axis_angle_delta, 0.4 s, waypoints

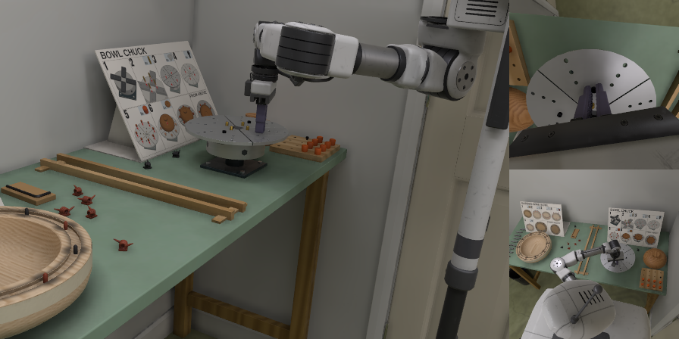R 649 -2 119, 1 0 -100, -28 96 0, 9. Base. Camera 92 1239 468, 39 -86 -32, -90 -44 8

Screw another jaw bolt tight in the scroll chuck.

position: -0.2 0.0 0.1; rotation: 0.01 0.00 -1.00 57.2; gripper: 0.0
base: -0.1 0.0 0.0
